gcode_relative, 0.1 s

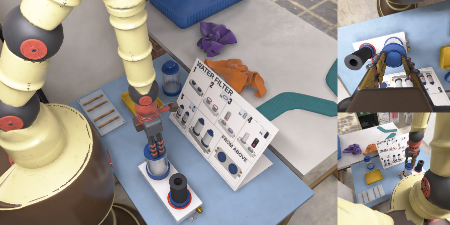R 355 -35 206, 0 0 -100, -7 100 0, 42. Camera 250 -620 1134, 17 59 -79, 93 -35 -6

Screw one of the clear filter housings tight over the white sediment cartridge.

G91 G1 X0.0 Y0.0 Z0.0 A0.0 B0.0 C0.0 S57.4
